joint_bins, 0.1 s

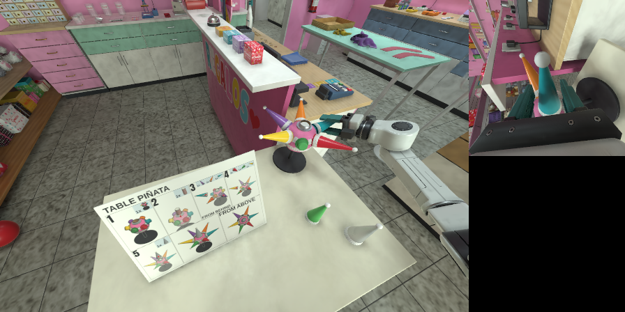R joints 88 50 -76 63 -62 52 -2, 861 -355 972, 85 40 -36, -25 -30 -92, 52. Torso joints 486. Base. Head -20 52. Camera 513 169 1400, 58 -21 -79, -34 -94 0

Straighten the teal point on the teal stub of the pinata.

127 129 129 126 129 129 128 141 128 128 128 128 128 128
